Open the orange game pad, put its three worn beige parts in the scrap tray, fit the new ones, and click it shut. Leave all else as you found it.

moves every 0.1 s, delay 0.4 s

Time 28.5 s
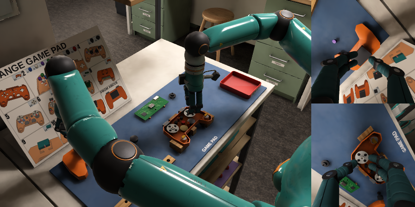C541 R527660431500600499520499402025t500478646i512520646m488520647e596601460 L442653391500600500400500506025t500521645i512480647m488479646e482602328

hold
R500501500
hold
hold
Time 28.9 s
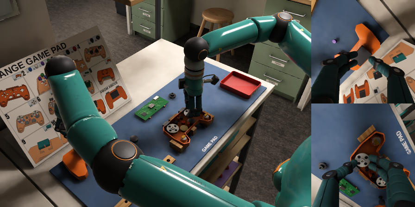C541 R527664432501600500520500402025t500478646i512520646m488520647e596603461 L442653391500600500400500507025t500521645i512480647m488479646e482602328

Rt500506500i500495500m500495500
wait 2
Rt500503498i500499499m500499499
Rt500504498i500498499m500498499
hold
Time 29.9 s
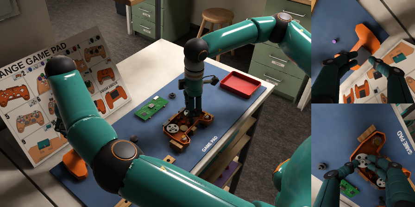C541 R527664432500600500520500402019t500481645i512518646m488518646e596603461 L442653391500600500400500506025t500521645i512480647m488479646e482602328

R501480503
R504479508
R509483516
R516489526
R523493535499501500500e531496510
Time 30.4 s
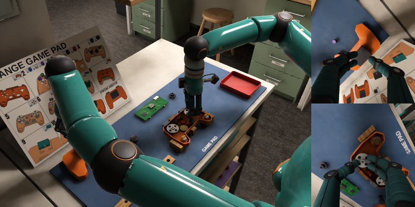C541 R527662432500600500520500402019t500482645i512518646m488518647e596602460 L442653391500600500400500507025t500521645i512480647m488479646e482602328

R523502535
R517512529500501500500
R510523519
R504529510
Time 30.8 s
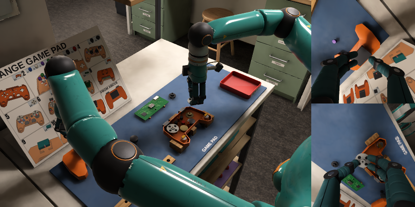C541 R531654439500600500520500402019t500482645i512518646m488518647e602599462 L442653391500600500400500506025t500521645i512480647m488479646e482602328

R501530503
R499527500
R498519499
R499510500
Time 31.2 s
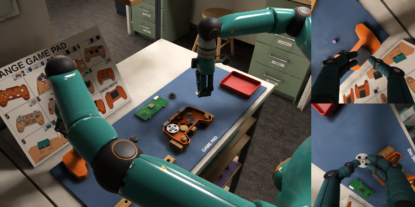C541 R539659451500600499519499402019t500482645i512518646m488518647e613601466 L442653391500600500400500506025t500521645i512480647m488479646e482602328

R500504500
hold
hold
hold
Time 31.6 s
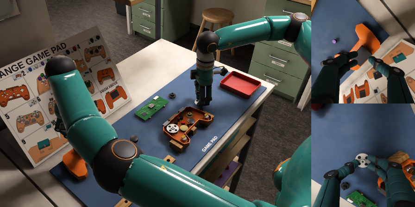C541 R539670452501600500519500402019t500482645i512518646m488518647e612606467 L442653391500600500400500507025t500521645i512480647m488479646e482602328

Rt500505499 L508500502
Rt500502499i500499499m500499499 L518499505
Rt500499500i500501500m500501500 L530499510
R500499501t500497500i500502500m500502500 L540501514500499500500
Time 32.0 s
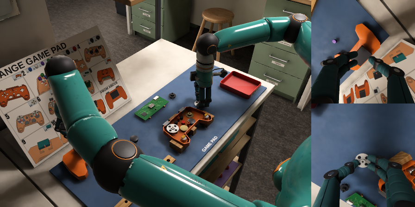C541 R539671452500600500519500402019t500482645i512518647m488518647e612607467 L442653391500600500400500506025t500521645i512480647m488479646e482601328

R500493501m500503500 L547502517
R500485500m500502500 L550502518
R500477500 L550500518
R501472500500499500500 L550499518
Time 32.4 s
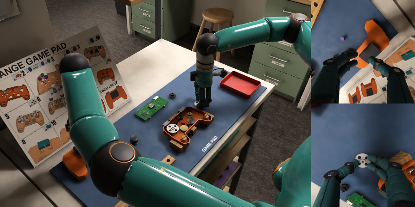C541 R539671452500600500519500402020t500481645i512518646m488518646e612607467 L452653394499600500400499506025t500521645i512480647m488479646e481600325

R502474501500493500500 L551499518e509491516
R503480503500485500500e503489498 L552500517500499499500e510491517
R506486505500474500500 L552500517e510496518
R509489507500464500500 L551500517e512495520
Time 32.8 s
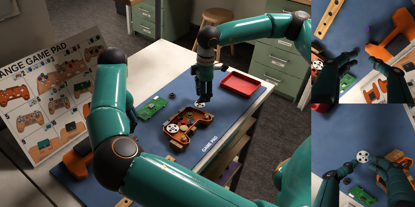C541 R539664452500600500519500402024t500479646i512520646m488520646e613604466 L474653402499600500400499505025t500521645i512480647m488479646e482598327

R511495508500458499500 L547503515e512498520
R511496509500456500500 L541504514
R510498509500455500500 L527509509
R509499509500455500500 L514514505
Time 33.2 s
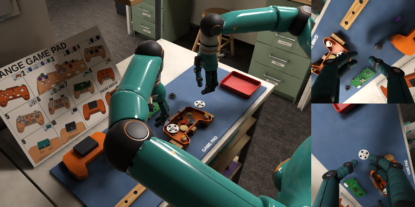C541 R541656454500600500547500412024t500479646i512520646m488520646e615600466 L497653409500600500400500505025t500521645i512480647m488479646e486595334

R509498509500455500500 L505514501
R510498509500455500500 L501510500
R511498509500455500500e512500501
R511499509500456500500e510498500
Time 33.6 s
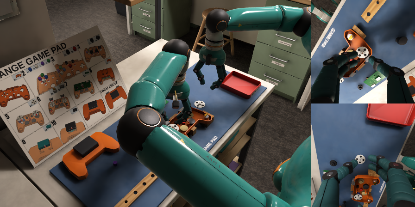C541 R546654457500600500591500460024t500479646i512520646m488520646e619601467 L512656414500600500400500505025t500521645i512480647m488479646e491595342

R509499508500460500500
R508499507500464500500
R506499506500473500500 L500499500
R504500504500483500500
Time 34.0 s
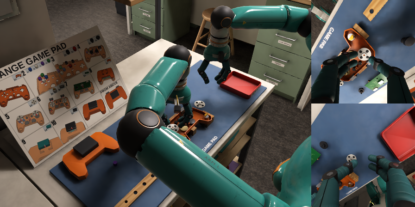C541 R551653461500600500597500526024t500479646i512520646m488520646e624602467 L513660414500600500400500505025t500521645i512480647m488479646e491597343

R502500502500492500500
hold
hold
Rt500505500i500496500m500496500 L499504500
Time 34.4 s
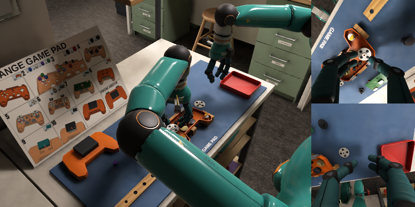C541 R554653464500600500574500567024t500479646i512520646m488520646e628603468 L513660414500600500400500505025t500521645i512480647m488479646e491598342

Ri500495500m500495500 L498508500
Rt500505500 L498509500
Rt500506500i500495500m500495500 L499508500
Rt500505500i500495500m500495500 L500506499
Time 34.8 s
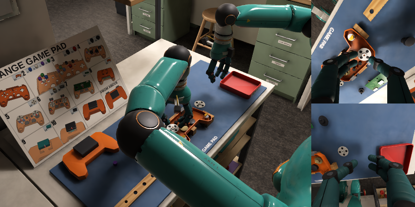C541 R554653465500600500571500570024t500479646i512520646m488520646e628603468 L513660414500600500400500505025t500521645i512480647m488479646e491598342

Rt500505500i500495500m500495500 L501504499
Rt500501500i500499500m500499500
Rt500507497i500496498m500496498
Rt500501500i500498500m500498500
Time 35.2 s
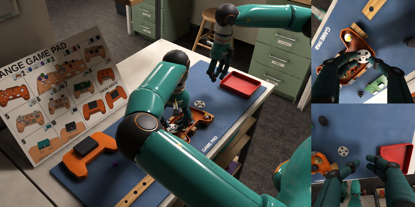C541 R554653465500600500572500570012t500485646i512514647m488515647e628603468 L512664414500600500400500505025t500521645i512480647m488479646e490599343

Rt500505498i500497499m500496499
Rt500507497i500494498m500494498 Lt500497500i500504500m500504500
Rt500498501i500500501m500500501 Lt500496500i500505500m500505500
hold
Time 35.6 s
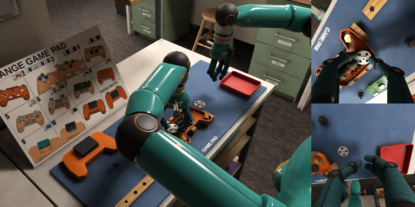C541 R554653465500600500572500570003t500490645i512510646m488511646e628603468 L512664414500600500400500505025t500521645i512480647m488479646e490600342

Lt500499500i500501500m500501500
Lt500496499i500503499m500503499
Ri500501500
hold
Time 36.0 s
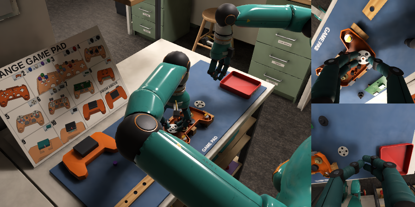C541 R554653465500600500572500570000t500493644i512507646m488507646e628603468 L512664414500600500400500505020t500519645i512482647m488482647e490600342

R500500500500499500500 L500500500
R500500500500496500500 L499497501
R500500499500492500500 L498492501
R500500499500486500500 L497484501
R500500500500479500500 L493478502
R500500500500474500500 L482479504
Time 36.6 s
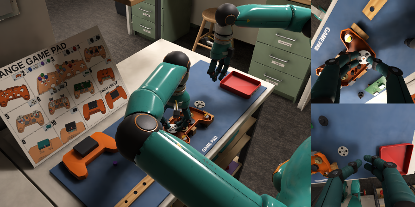C541 R554653465500600500571500570003t500489646i512509647m488509647e628603468 L512664414500600500400500505019t500519645i512483647m488482647e490600342

R501499500500471500500 L471485507
R501500499500472500500 L460493510500501500500
R500500500500477500500e501499500 L456500511
R500500501500483500500 L460508510
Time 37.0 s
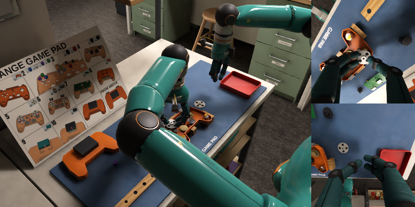C541 R554653465500600500555500584003t500489646i512509647m488509647e628603468 L510658414500600500400500505019t500519645i512483647m488482647e491597342

R500500501500489500500 L470515508
R500501500500495500500 L482525505
L491528502
L496528500
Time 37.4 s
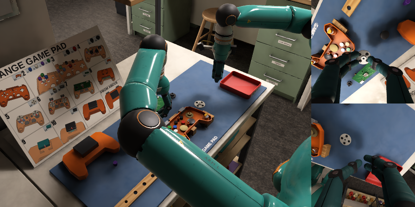C541 R554653464500600500518500598003t500489646i512509647m488509647e628604468 L495654418501600500400501506019t500519645i512483647m488482647e492598344

R500499500500500500500 L499524500
L500516501
R500500500 L500508501
hold
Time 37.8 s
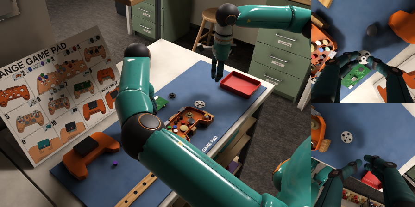C541 R554653465500600500508500600003t500489646i512509647m488509647e628604468 L485663421500600500400500506019t500519645i512483647m488482647e492604346

L500501500
hold
hold
L500500500500501500500t500497499
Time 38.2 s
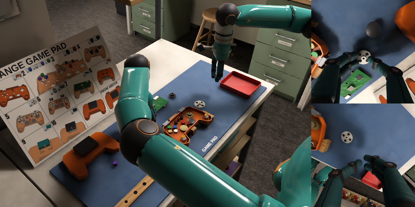C541 R554653465500600500508500600003t500489646i512509647m488509647e628604468 L485671421500600500400500506019t500519645i512483647m488482647e491608347

Lt500499499i500500499m500501499
L500500500500500500500t500501500i500498500m500498500
Lt500502500i500497500
Lm500498500
hold
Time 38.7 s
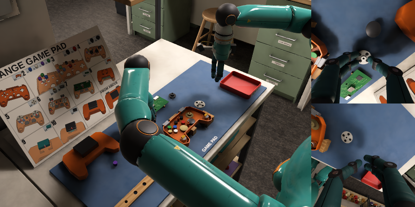C541 R554653465500600500508500600003t500489646i512509647m488509647e628604468 L485671421500600500400500506019t500519645i512483647m488482647e491608347

R497500497
R493500491500500499500
R486501482500500498500 L500496500
R479502471501500497500 L500490499
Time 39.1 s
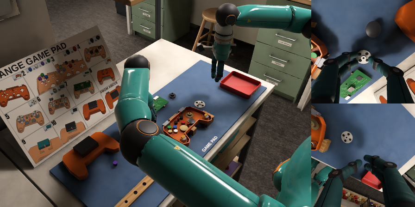C541 R554653465500600500508500600003t500489646i512509647m488509647e628604468 L485671421500600500400500506023t500521645i512480647m488481647e491608347

R472502464501499497500e460499494 L499480499
R467501462501499496500e455498490 L499470500
R465500462501500496500e451498487 L497467496500499500500
R465502460501500496500e450500483 L494471488500497500500
